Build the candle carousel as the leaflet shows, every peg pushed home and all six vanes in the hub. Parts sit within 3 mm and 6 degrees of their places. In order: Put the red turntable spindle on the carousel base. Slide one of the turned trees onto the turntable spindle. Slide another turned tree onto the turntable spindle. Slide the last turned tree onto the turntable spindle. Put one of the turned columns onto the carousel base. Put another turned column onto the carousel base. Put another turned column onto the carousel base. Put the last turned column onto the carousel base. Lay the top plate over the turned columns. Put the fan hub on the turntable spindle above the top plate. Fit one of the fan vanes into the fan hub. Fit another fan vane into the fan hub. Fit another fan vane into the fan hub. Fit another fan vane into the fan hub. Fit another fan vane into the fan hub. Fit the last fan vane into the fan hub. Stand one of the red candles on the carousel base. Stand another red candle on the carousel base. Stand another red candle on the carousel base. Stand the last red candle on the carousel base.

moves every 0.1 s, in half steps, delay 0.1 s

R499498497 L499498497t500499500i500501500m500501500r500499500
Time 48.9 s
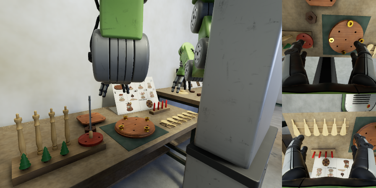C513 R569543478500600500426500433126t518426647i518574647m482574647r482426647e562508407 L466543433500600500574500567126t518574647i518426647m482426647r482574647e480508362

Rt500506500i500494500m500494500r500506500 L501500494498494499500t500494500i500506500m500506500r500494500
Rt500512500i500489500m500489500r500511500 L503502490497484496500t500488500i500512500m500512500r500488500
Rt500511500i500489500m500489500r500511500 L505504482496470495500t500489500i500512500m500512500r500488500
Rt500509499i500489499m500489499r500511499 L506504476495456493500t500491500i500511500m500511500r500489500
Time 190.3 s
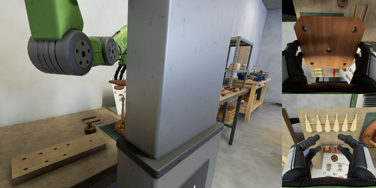C513 R581537496500600500425500434046t518469647i518531646m482531646r482469646e546499432 L482530445499600501434499575126t518581641i518419642m482419642r482582642e464494374

L560514499
L534520496
L514522496
L500516496
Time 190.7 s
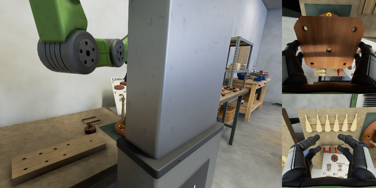C513 R581537496500600500425500434046t518469647i518531646m482531646r482469646e546499431 L495534445500600500434500575126t518581641i518419642m482419642r482582642e470497376

hold
hold
hold
hold
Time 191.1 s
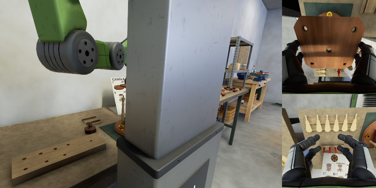C513 R581537496500600500425500434046t518469647i518531646m482531646r482469646e546499431 L495535445500600500434500575126t518581641i518419642m482419642r482582642e470498376

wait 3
L499500497
L498502499
L499504497501500498500e500498500
L499506497e500498500
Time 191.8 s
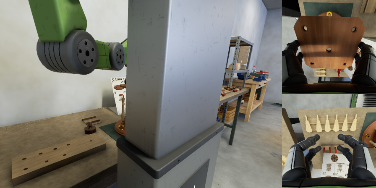C513 R581537496500600500425500434046t518469647i518531646m482531646r482469646e546499431 L495536445500600500434500575126t518581641i518419642m482419642r482582642e470498376

L499508497e501498498
Re501502503 L499510497e500498500
Re501504503 L500508496e501498498
L500508496
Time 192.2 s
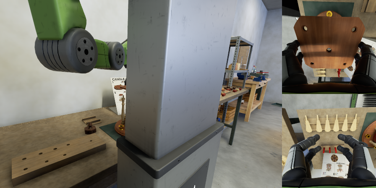C513 R581537496500600500425500434046t518469647i518531646m482531646r482469646e546499431 L495538445501600500434500575126t518581641i518419642m482419642r482582642e469498375

L499508497
L499508497
L500508496
L500508496
